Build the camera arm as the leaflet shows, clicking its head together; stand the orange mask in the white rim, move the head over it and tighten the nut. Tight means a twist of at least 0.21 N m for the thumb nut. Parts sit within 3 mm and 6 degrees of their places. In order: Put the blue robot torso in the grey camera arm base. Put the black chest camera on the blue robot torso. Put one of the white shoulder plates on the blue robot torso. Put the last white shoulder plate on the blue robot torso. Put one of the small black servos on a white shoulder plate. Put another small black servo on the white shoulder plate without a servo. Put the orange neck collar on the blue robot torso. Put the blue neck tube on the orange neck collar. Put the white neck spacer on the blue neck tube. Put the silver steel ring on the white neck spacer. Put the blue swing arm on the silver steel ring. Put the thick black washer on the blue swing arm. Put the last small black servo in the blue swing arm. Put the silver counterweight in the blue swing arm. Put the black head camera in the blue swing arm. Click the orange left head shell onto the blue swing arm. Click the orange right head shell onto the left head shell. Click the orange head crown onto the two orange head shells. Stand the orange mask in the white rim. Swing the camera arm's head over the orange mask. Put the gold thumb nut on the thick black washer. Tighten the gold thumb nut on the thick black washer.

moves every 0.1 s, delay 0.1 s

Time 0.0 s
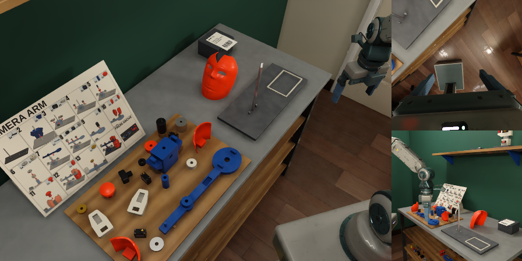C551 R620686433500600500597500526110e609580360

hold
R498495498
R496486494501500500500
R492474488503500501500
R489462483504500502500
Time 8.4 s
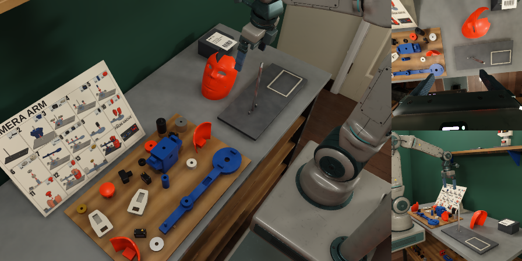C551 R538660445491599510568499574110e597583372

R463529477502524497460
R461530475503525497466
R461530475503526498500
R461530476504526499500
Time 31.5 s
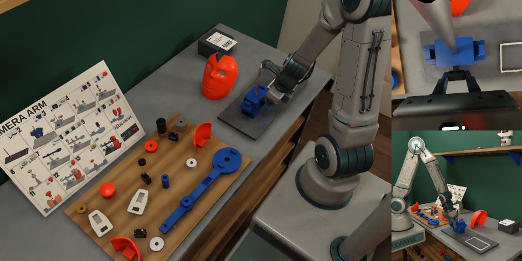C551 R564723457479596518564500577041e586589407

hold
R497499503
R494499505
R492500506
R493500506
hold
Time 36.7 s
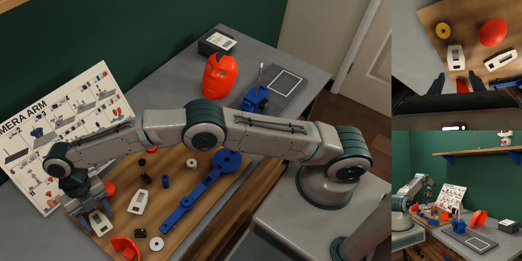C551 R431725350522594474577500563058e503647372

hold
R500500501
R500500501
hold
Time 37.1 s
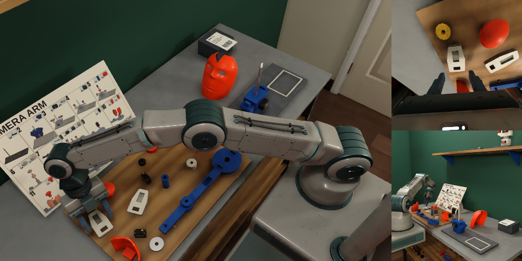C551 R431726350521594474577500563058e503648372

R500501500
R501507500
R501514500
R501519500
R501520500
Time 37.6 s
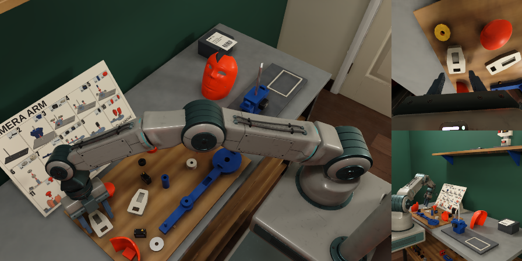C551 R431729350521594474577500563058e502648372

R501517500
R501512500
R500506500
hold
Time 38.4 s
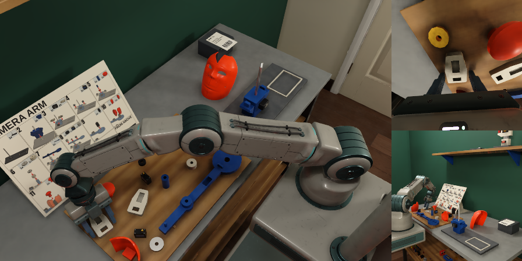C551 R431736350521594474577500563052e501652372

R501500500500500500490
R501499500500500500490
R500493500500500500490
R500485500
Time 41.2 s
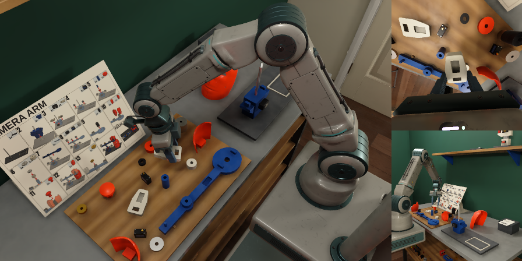C551 R485709399522598500502499600047e540600390

R543496540502480499500
R543497540502480498500
R542496540502480498500
R542497539502481498500
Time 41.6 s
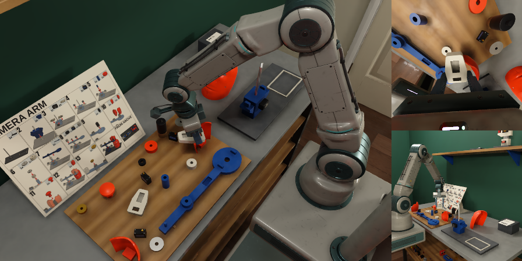C551 R503708415522597509475497597047e552594393

R542496539502481497500
R543497540502480497500
R542497540502480496500
R543497540502481496500
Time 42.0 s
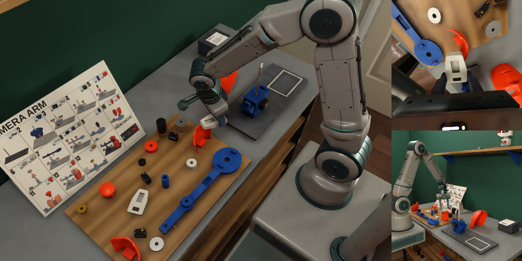C551 R520707431522596517449497586047e562590394

R542496539502481496500
R541498537502482496500
R536501533502484496500
R524509522501489497500
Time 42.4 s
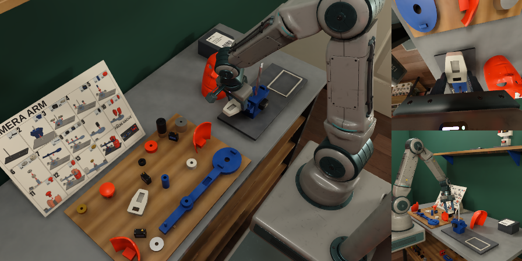C551 R537706447522594525428498570047e570587394

R511514511501494498500
R503511503
hold
R500500500
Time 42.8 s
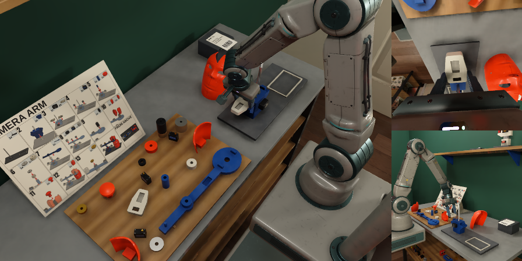C551 R542710451523593528423500564047e570588397

hold
hold
hold
R501500502
R503501504
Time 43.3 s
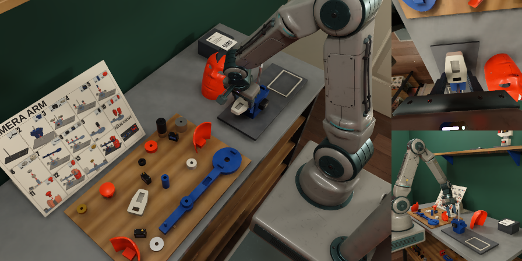C551 R542710451523593528423500564047e570588397

R505502505500500501500
R506502505
R505502505500500501500
R503502504
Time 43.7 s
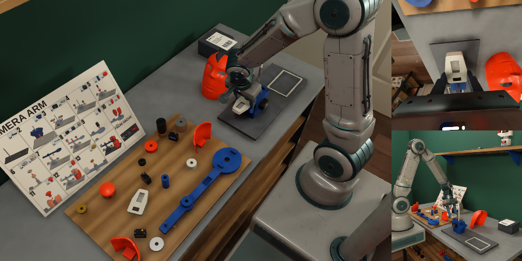C551 R543711453522594528423499564047e570588398

R501504502
R501505501
R500506500
R500506500
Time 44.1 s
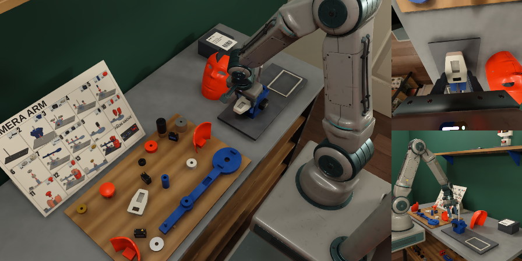C551 R544712454521594528423499564047e570589399

R500505500
R500504500
R500503500
hold
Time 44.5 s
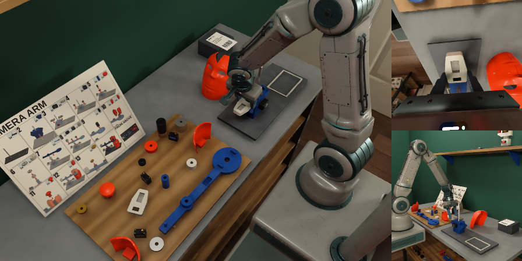C551 R544714454522594528423499564047e569589400

hold
hold
R500503500
R500506500
R500508500
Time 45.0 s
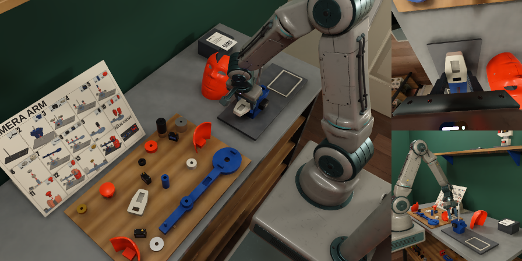C551 R544715454521594528423499564047e568590400

R500507500
hold
hold
R500501500499500501514
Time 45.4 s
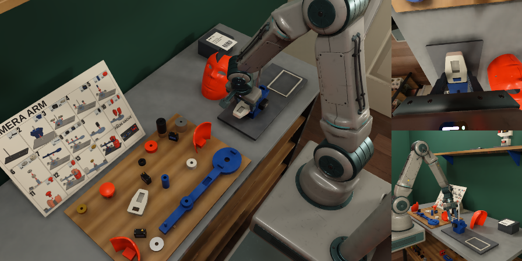C551 R544718454522594528423499564047e566591402

R500500500500500501510
R500500500500501500500
hold
R500500500500500500500
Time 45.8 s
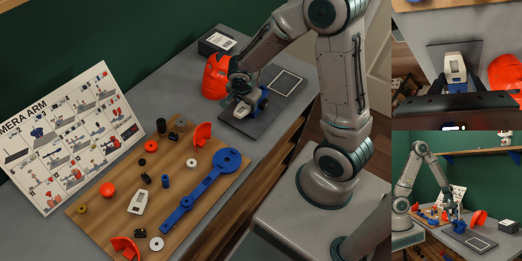C551 R544718454521594527424499564057e566591402

hold
hold
hold
R498491497
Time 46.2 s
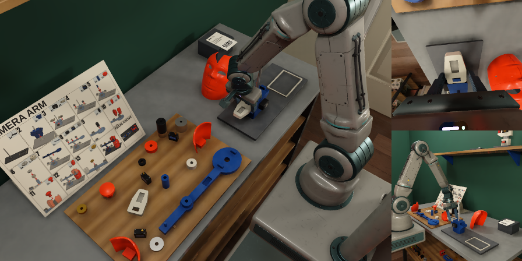C551 R544718454521594527424499564057e566591402

R495481493
R488470486499499500500
R481467479498498500500
R470474471497497501500
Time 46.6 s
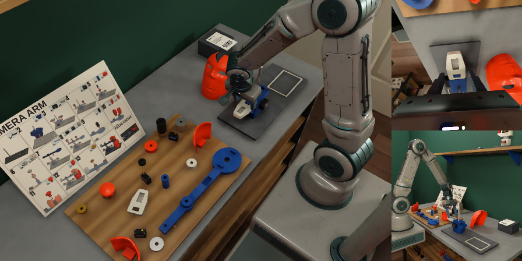C551 R542711451521594527423499564057e570588397

R464487464496496501500
R460500461495495501500
R459507461495495502500
R459510461495495502500
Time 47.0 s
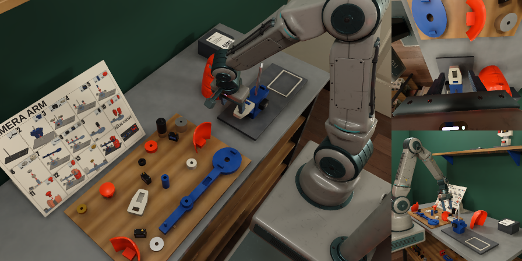C551 R528704438519595524420501560057e571587391

R459510460495494502500
R459510460495494502500
R459510461495494502500
R459510461495494502500
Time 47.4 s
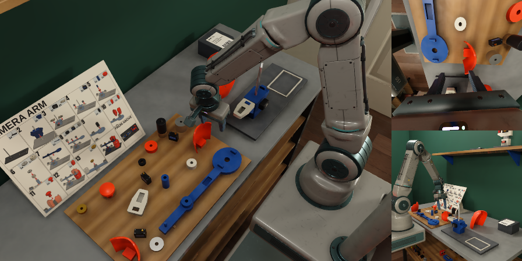C551 R511708422515597519415502553057e562589392

R459511460495494503500
R459510460495495503500
R460510461495495503500
R459510461495494502500
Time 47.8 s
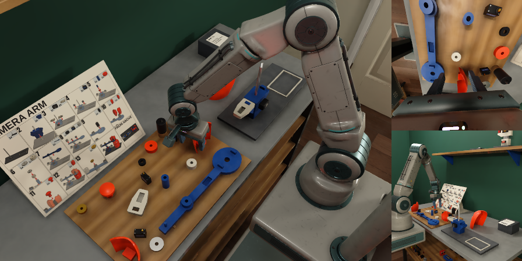C551 R495712406510599513411503546057e552594393

R459511461495494503500
R459510460495494503500
R459510461496494503500
R459510461496494503500
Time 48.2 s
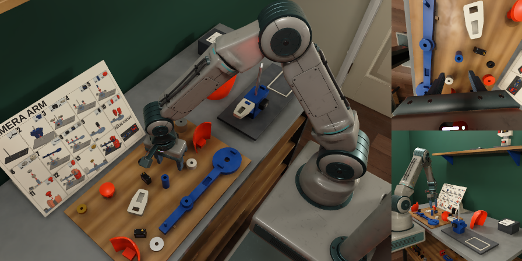C551 R478717390506600507408503539057e540601392

R459511461496494503500
R462511463496495503500
R467513467496495503500
R478516478
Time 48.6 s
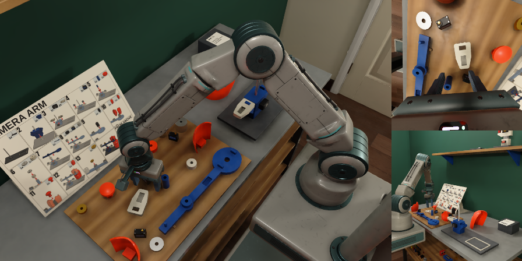C551 R461721374502600502405502531057e528610389

R490517490499498502500
R497511498
R500504500
hold
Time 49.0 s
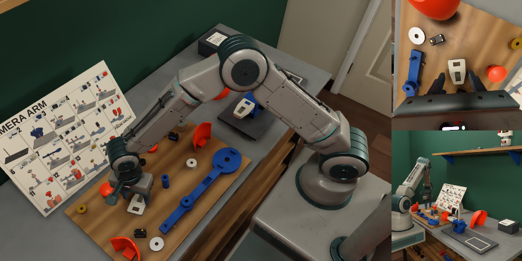C551 R455727368500600500404500528057e522616388

hold
hold
R500507501
R500514501
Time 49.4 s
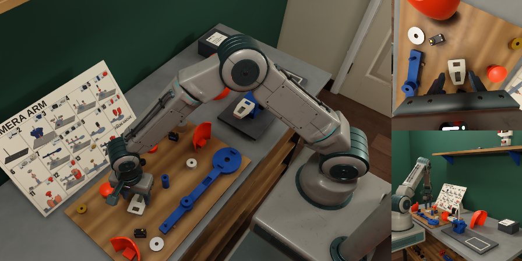C551 R455727368500600500404500528057e522616388

R500520501
R499520500
R500517500
R500512501
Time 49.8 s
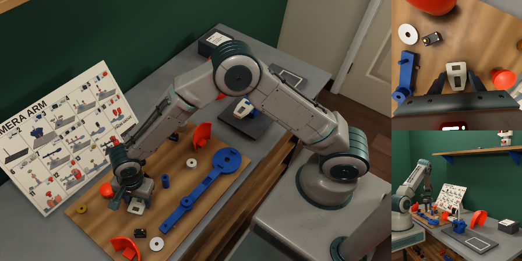C551 R455735369500600500404500528057e519619388

hold
R500502500
hold
R500500500500500500460
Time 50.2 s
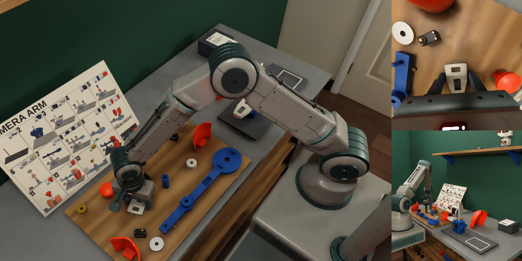C551 R455737369500600500404500528057e518621388

R501500500500500500460
R501500500500500500460
R500499500500500500490
R500496500500500500490
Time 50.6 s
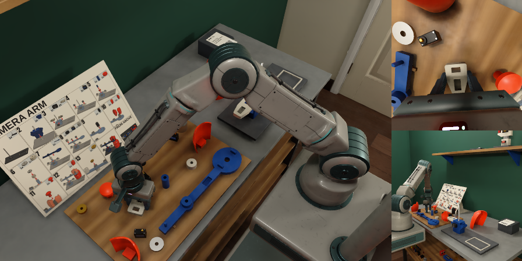C551 R455737369500600500404500528047e518621388

R500490500500500500490
R500482500
R500474500
R500473501
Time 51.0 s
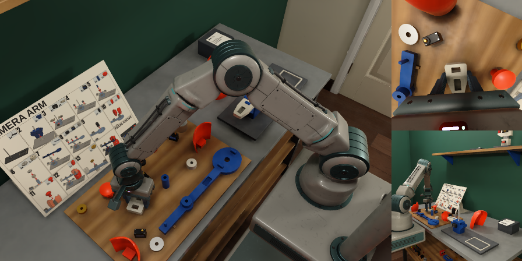C551 R455732369500600500404500527047e520619388

R500479501
R500487500
hold
hold
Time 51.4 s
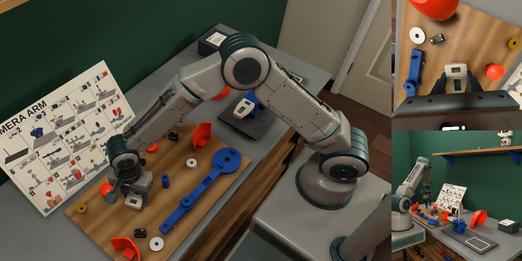C551 R455725369500600500404500528047e523615388

hold
R506496508500501500500
R514491516500502500500
R524484528500503500500
R531480535500504500500
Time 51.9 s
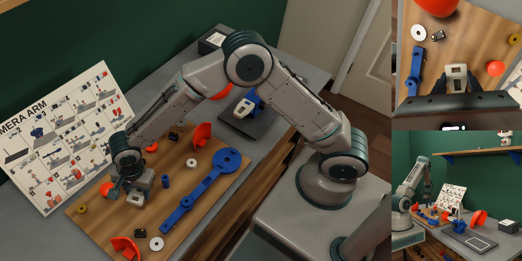C551 R457723372500600500404500529047e526612389

R535477541500504500500
R536476542500504499500
R536476542500504499500
R536476542500505499500
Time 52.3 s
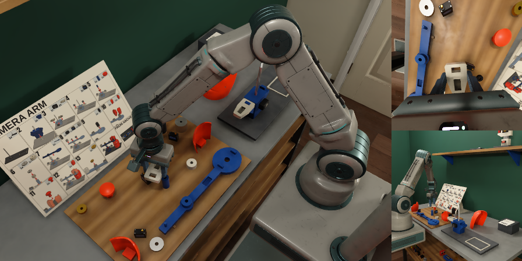C551 R471714387500600500406499534047e540602395

R537476543500505500500
R537476543500505500500
R537476543500504500500
R536476542500504499500
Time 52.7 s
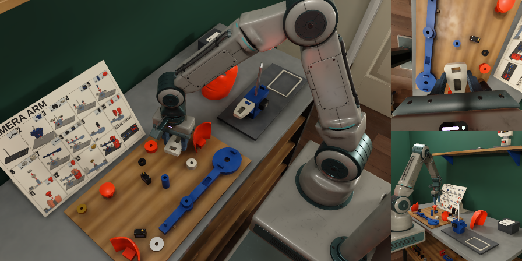C551 R486705404499600500408499540047e556593398

R536477542500504499500
R536477542500505499500
R537477543500505500500
R537476543500504500500
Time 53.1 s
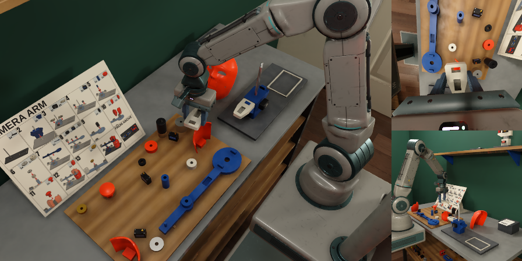C551 R501695421500600500411500546047e569588396

R536477542500504500500
R536477542500505500500
R536477542501505499500
R536476543501504499500
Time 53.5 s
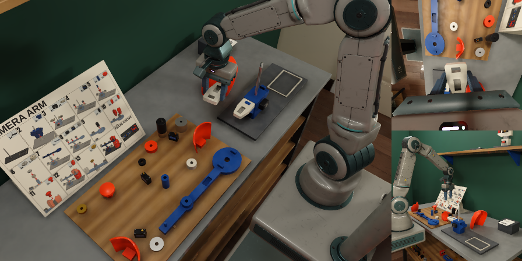C551 R516686438500600500414500551047e578585392

R536476543500504500500
R537477543500505500500
R537477543500505500500
R536477542501504500500
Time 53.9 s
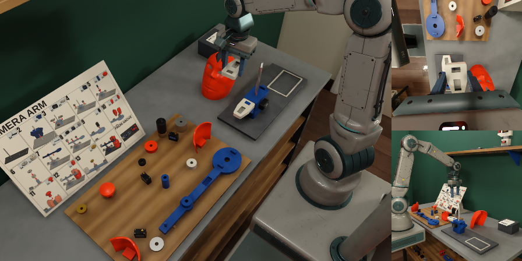C551 R531676455500600500418500557047e583585392

R537481543500504500500
R537487543500505499500
R532502538500504499500
R526517530501503500500
